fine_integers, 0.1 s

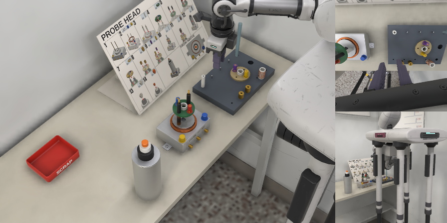R 615 -125 187, 0 -1 -100, 33 -94 1, 25. Base. Camera -97 766 1258, 48 -45 -76, -70 -72 -1
61476,-12508,18686,30904,5257,18,2540,0,0,0

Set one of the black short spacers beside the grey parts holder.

61061,-7153,20081,31205,3428,-43,2540,3,2,0
